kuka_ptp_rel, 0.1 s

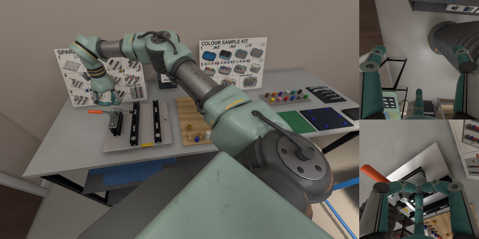R joints 98 16 -106 56 -107 101 -77, 638 -143 123, -1 0 -100, -12 -99 0, 15, tips 0 -16 132, 14 7 133, -13 7 132. L joints -2 127 24 125 -79 100 -80, 307 335 323, 0 0 -100, 0 -100 0, 142, tips 0 82 147, 71 -41 147, -71 -41 147. Torso joints 378. Base. Head -43 49. Camera 84 -51 550, 48 -45 -75, -68 -74 0

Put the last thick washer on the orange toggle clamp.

R: PTP_REL {A1 -0.33, A2 -0.14, A3 -0.02, A4 -0.30, A5 -0.02, A6 -0.29, A7 -0.01}
R: GRIP(0.0)
